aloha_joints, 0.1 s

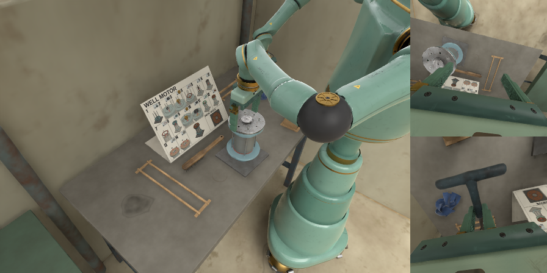R joints 76 52 -117 90 -117 60 -124, 407 -335 203, 0 0 -100, 47 88 0, 17. L joints 82 48 -90 110 115 -105 69, 412 213 394, 0 0 -100, 45 89 0, 110. Torso joints 578. Base. Camera 374 871 952, 18 -69 -70, -97 -24 -1
[1.427, 0.835, -1.562, 1.919, 2.008, -1.825, 1.200, 1.00, 1.332, 0.904, -2.050, 1.573, -2.049, 1.055, -2.162, 0.15, 0.578, 0.000, 0.000, 0.000]

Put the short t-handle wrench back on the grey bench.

[1.449, 0.836, -1.575, 1.925, 2.017, -1.820, 1.202, 1.00, 1.335, 0.915, -2.037, 1.590, -2.061, 1.071, -2.163, 0.00, 0.557, 0.000, 0.000, 0.000]
